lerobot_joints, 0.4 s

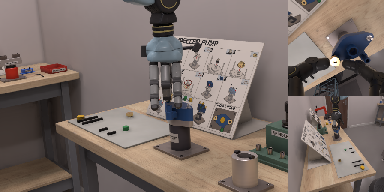R joints 74 75 68 91 105 -69 -57, 670 -411 997, 0 0 -100, -37 -93 0, 26, tips 0 -26 157, 30 124 157, 0 24 160, -30 123 159. Torso joints 679. Base. Camera 226 -1652 1334, 28 93 -24, 95 -31 -8
{"j1.pos": 73.6, "j2.pos": 75.4, "j3.pos": 68.4, "j4.pos": 90.7, "j5.pos": 105.4, "j6.pos": -69.1, "j7.pos": -56.8, "grip.pos": 17, "thumb_x.pos": 0.0, "thumb_y.pos": -26.0, "thumb_z.pos": 157.4, "index_x.pos": 30.3, "index_y.pos": 124.3, "index_z.pos": 157.1, "middle_x.pos": 0.0, "middle_y.pos": 23.7, "middle_z.pos": 159.9, "ring_x.pos": -30.3, "ring_y.pos": 122.7, "ring_z.pos": 158.9, "t1.pos": 678.7, "forward.pos": 0.0, "left.pos": 0.0, "turn_left.pos": 0.0}

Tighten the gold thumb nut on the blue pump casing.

{"j1.pos": 73.5, "j2.pos": 75.5, "j3.pos": 68.4, "j4.pos": 90.6, "j5.pos": 105.4, "j6.pos": -69.1, "j7.pos": -57.5, "grip.pos": 13, "thumb_x.pos": 0.0, "thumb_y.pos": -22.0, "thumb_z.pos": 157.4, "index_x.pos": 30.3, "index_y.pos": 123.9, "index_z.pos": 157.6, "middle_x.pos": 0.0, "middle_y.pos": 19.7, "middle_z.pos": 159.9, "ring_x.pos": -30.3, "ring_y.pos": 124.9, "ring_z.pos": 156.7, "t1.pos": 678.7, "forward.pos": 0.0, "left.pos": 0.0, "turn_left.pos": 0.0}
